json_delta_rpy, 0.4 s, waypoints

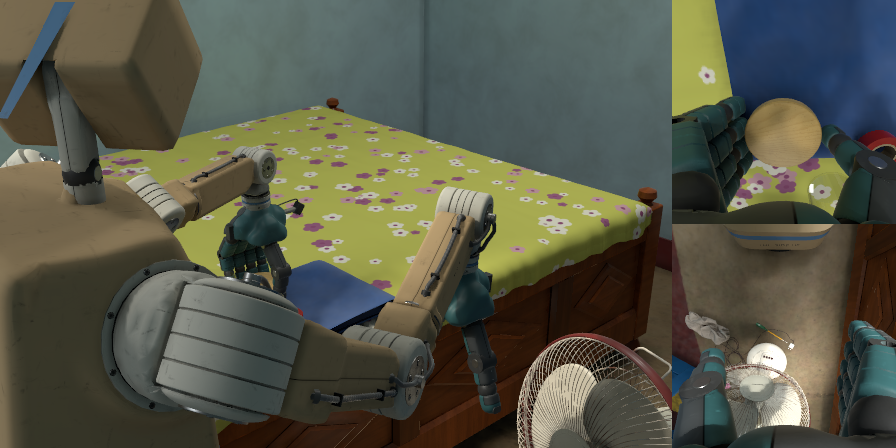R 606 26 126, -12 0 -99, 1 100 0, 156, tips 0 -96 181, 43 93 184, 14 93 184, -14 93 184, -43 93 184. L 623 591 62, 0 0 -100, 0 -100 0, 96, tips 0 63 180, 43 -59 184, 14 -59 184, -14 -59 184, -43 -59 184. Camera -193 -744 854, 56 73 -39, 79 -62 -3

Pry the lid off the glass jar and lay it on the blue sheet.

{"right": {"position": {"x": -0.4, "y": -0.3, "z": 0.2}}, "left": {"position": {"x": -0.2, "y": 0.2, "z": -0.2}, "grip": 0.77, "thumb": {"thumb_x": 0.0, "thumb_y": 15.2, "thumb_z": 0.2}, "index": {"index_x": 0.0, "index_y": -10.0, "index_z": 0.0}, "middle": {"middle_x": 0.0, "middle_y": -10.2, "middle_z": 0.1}, "ring": {"ring_x": 0.0, "ring_y": -10.0, "ring_z": 0.0}, "little": {"little_x": 0.0, "little_y": -10.0, "little_z": 0.0}}}
